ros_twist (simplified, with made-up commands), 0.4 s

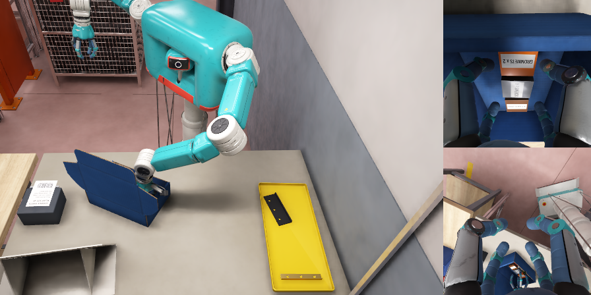R 297 -355 328, 13 0 -99, -49 87 -7, 39, tips 0 -26 123, 27 0 123, 0 26 123, -26 0 123. L 475 208 54, 9 -24 -97, 42 89 -18, 82, tips 0 48 123, 48 0 123, 0 -47 123, -47 0 123. Base. Camera 858 901 1061, -55 -46 -70, -69 72 7

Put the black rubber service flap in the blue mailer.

right_twist: {linear: {x: 0.000, y: 0.000, z: 0.000}, angular: {x: 0.00, y: 0.00, z: 0.00}}
right_gripper: {position: 0.039}
right_thumb: {thumb_x: 0.000, thumb_y: 0.000, thumb_z: 0.000}
right_index: {index_x: 0.000, index_y: 0.000, index_z: 0.000}
right_middle: {middle_x: 0.000, middle_y: 0.000, middle_z: 0.000}
right_ring: {ring_x: 0.000, ring_y: 0.000, ring_z: 0.000}
left_twist: {linear: {x: -0.069, y: 0.053, z: 0.163}, angular: {x: 0.04, y: 0.01, z: -0.11}}
left_gripper: {position: 0.096}
left_thumb: {thumb_x: 0.000, thumb_y: 0.023, thumb_z: 0.000}
left_index: {index_x: 0.023, index_y: 0.000, index_z: 0.000}
left_middle: {middle_x: 0.000, middle_y: -0.023, middle_z: 0.000}
left_ring: {ring_x: -0.024, ring_y: 0.000, ring_z: 0.000}
cmd_vel: {linear: {x: 0.000, y: 0.000}, angular: {z: 0.000}}
